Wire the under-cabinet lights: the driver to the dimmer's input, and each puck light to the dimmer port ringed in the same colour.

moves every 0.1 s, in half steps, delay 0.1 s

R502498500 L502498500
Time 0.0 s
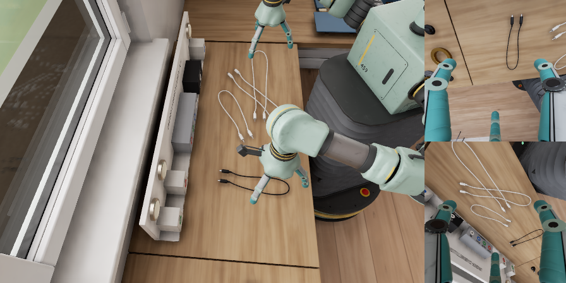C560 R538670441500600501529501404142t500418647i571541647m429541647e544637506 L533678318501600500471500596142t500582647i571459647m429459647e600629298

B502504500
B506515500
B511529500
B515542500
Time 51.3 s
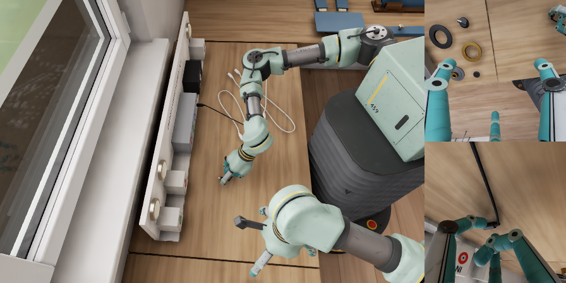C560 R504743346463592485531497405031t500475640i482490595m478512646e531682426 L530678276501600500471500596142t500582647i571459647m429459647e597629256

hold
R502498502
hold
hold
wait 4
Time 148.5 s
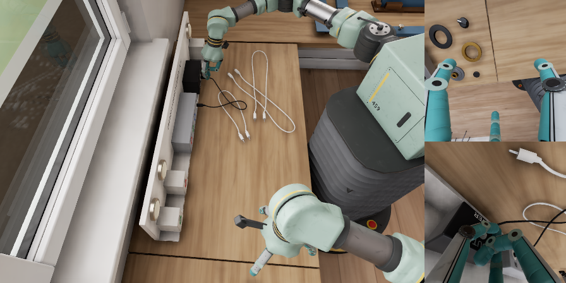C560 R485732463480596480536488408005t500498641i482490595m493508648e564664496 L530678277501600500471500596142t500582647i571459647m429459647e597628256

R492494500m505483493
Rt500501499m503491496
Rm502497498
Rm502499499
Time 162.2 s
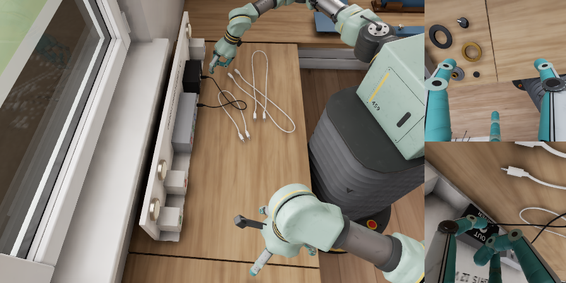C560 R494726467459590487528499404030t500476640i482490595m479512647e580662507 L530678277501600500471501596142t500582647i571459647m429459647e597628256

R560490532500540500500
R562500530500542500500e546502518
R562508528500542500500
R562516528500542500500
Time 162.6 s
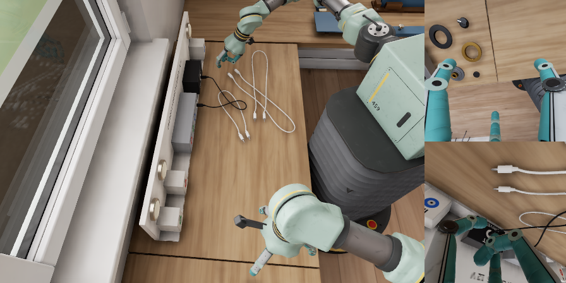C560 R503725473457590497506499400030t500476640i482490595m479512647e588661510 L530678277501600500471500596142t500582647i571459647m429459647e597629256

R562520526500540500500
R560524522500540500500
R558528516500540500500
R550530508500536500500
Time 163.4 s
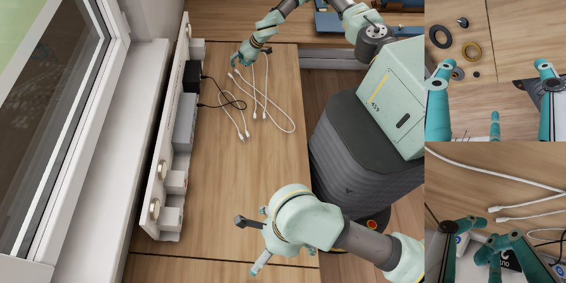C560 R519734479460590514466499406030t500476640i482490595m479512647e597661513 L530678277501600500471501596142t500582647i571459647m429459647e597629256

hold
hold
R502498500
hold
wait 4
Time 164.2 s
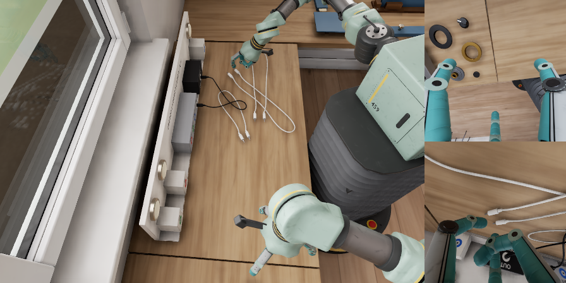C560 R519734479460590514465499406030t500476640i482490595m479512647e597661513 L530678277501600500471501596142t500582647i571459647m429459647e597629256

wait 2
R502518500
R502538500
R504550500
R504546498
R504536498
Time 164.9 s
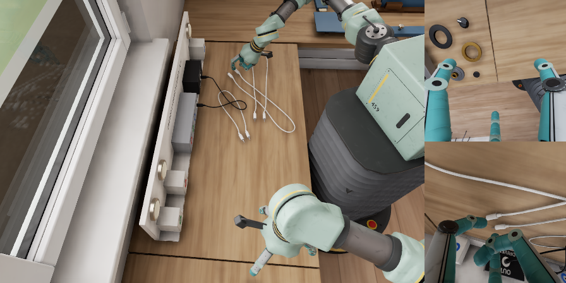C560 R519739479460590514465499406030t500476640i482490595m479512647e595661513 L530678277501600500471501596142t500582647i571459647m429459647e597629256

R502526498
hold
hold
R502500498
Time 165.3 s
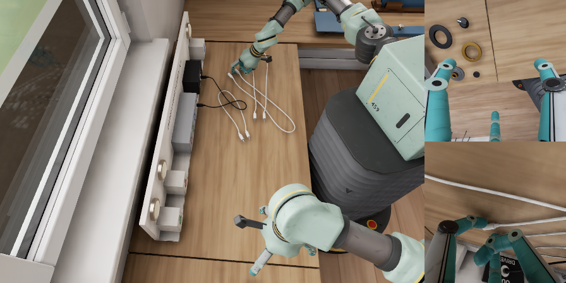C560 R519744479460590514465499406030t500476640i482490595m479512647e593662512 L530678277501600500471501596142t500582647i571459647m429459647e597629256

hold
hold
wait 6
Rt500512501m507496501
Rt500510503
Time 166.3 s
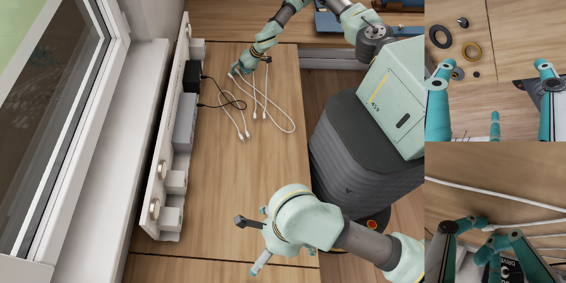C560 R519745479460590514465499406030t500476640i482490595m479512647e593662512 L530678277501600500471501596142t500582647i571459647m429459647e597629256

Rt500511502m507496501
Rt500514499m508495500
Rt500515496m508495498
Rt500518492m510494497
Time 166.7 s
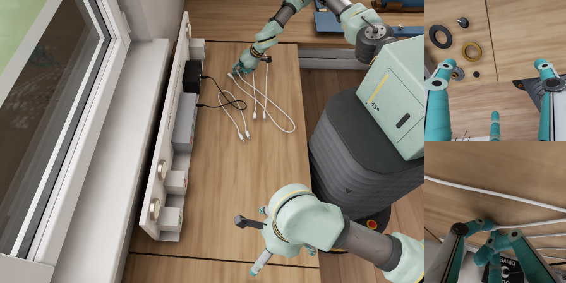C560 R519744479460590514465499406014t500491643i482490595m486509649e593662512 L530678277501600500471501596142t500582647i571459647m429459647e597629256

Rt500521488m511491496
Rt500520487
Rt500517489
Rt500509493
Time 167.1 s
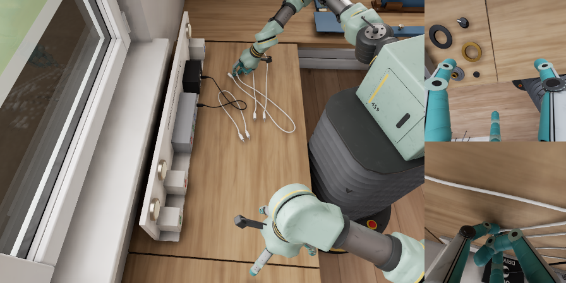C560 R519744479460590514465499406015t500503638i482490595m484517652e593662512 L530678277501600500471501596142t500582647i571459647m429459647e597629256

Rt500494503
Rt500488507m506496497
Rt500489507m506495497
Rt500491506
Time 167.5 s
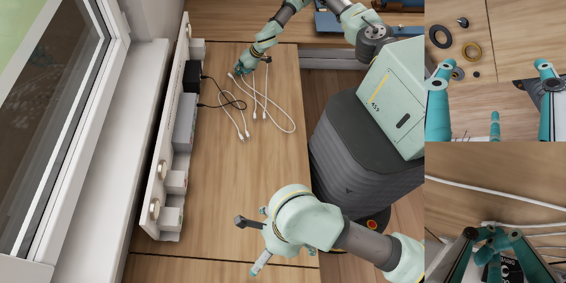C560 R519744478459590514465499406007t500507634i482490595m493501647e593662512 L530678277501600500471501596142t500582647i571459647m429459647e597629256

Rt500492506
hold
hold
hold
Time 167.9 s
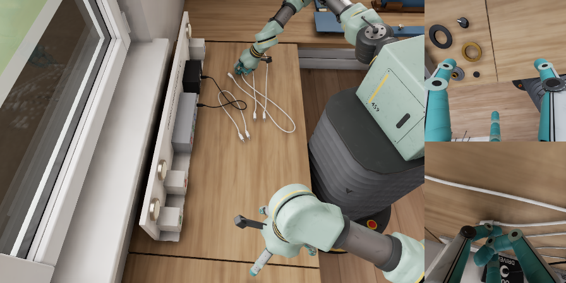C560 R519744478460590514465499406006t500504636i482490595m492498647e593662512 L530678277501600500471500596142t500582647i571459647m429459647e597629256

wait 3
Rt500495504
hold
R502490500
R502480500
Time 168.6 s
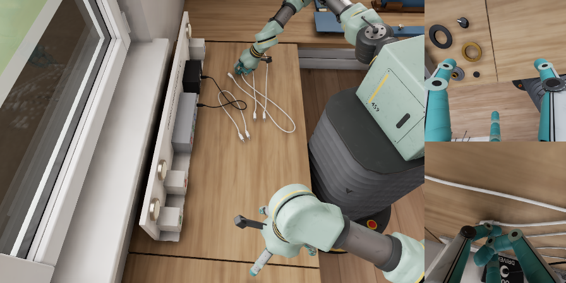C560 R519744478460590514465499406006t500504636i482490595m492498647e593662512 L530678277501600500471500596142t500582647i571459647m429459647e597629256

R508466506
R518452510
R518458512m508501497
R514472506
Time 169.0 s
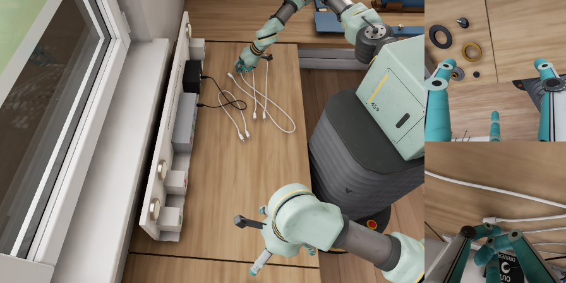C560 R520741479460590514465499406006t500504636i482490595m492497647e596661513 L530678277501600500471501596142t500582647i571459647m429459647e597629256

hold
hold
hold
hold
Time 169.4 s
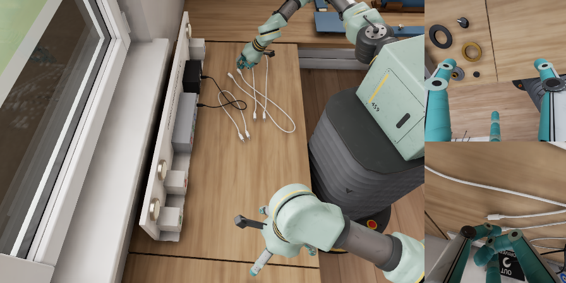C560 R522738480460590514465499406006t500504636i482490595m492497647e598660514 L530678277501600500471501596142t500582647i571459647m429459647e597629256

Rt500498502m502505498
Rt500489502m496509500
R502496500t500489502m496509500
Rt500489502m495508500
Rt500489502m494506499
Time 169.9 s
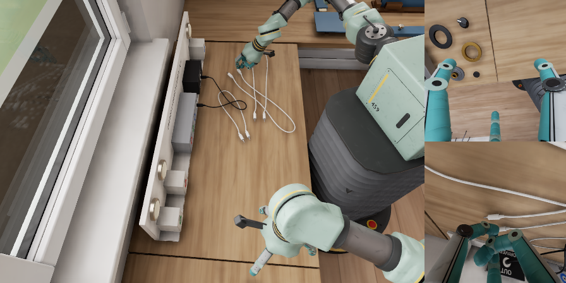C560 R522738480460590514465499406008t500496637i482490595m488504647e598660514 L530678277501600500471501596142t500582647i571459647m429459647e597629256

Rt500490502m493505499
Rm493505500
hold
hold
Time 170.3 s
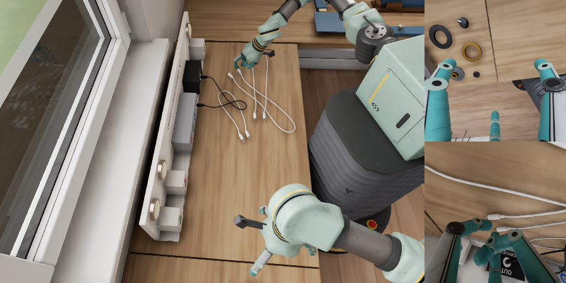C560 R522738480460590514465499406023t500484640i482490595m480511646e598660514 L530678277501600500471501596142t500582647i571459647m429459647e597629256

hold
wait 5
R502502496500510500500
R502508494500520500500
R502512492500528500500
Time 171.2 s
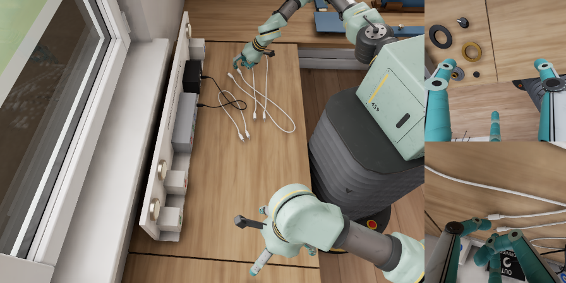C560 R522738480460590514464499407025t500484640i482490595m479512646e598660514 L530678277501600500471501596142t500582647i571459647m429459647e597629256

R504516492502530500500
R504520496502524500500
R504524498
R504524500
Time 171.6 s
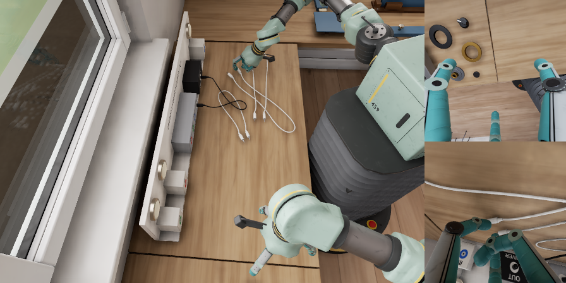C560 R522741480463590521451499413025t500484640i482490595m479512646e593662512 L530678277501600500471501596142t500582647i571459647m429459647e597629256

R504520500
R502512500
hold
R502500500
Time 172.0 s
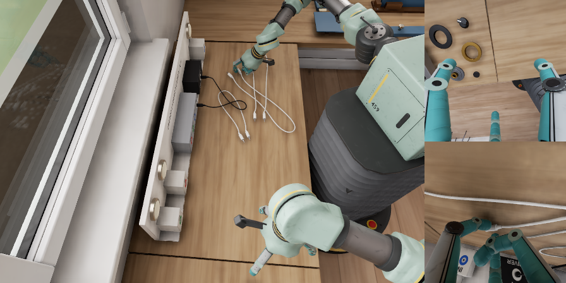C560 R522744480463590522448500414025t500484640i482490595m479512646e592663512 L530678277501600500471501596142t500582647i571459647m429459647e597629256

hold
hold
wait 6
Rt500508499m507496501
hold
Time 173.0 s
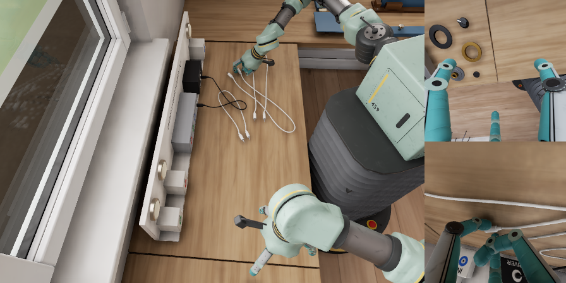C560 R522745480463590522448500414025t500484640i482490595m479512646e592663512 L530678277501600500471501596142t500582647i571459647m429459647e597629256

Rt500506500m507496501
Rm509495499
Rt500501500m509495499
Rt500504497m509494498
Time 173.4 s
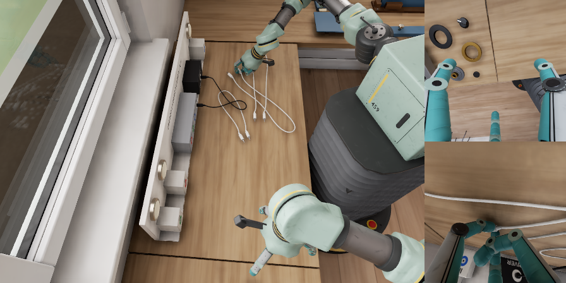C560 R522745480463590522448500414015t500491640i482490595m486509649e592663512 L530678277501600500471501596142t500582647i571459647m429459647e597629256

Rt500505496m511493496
Rt500504496
Rt500504496
Rt500504496
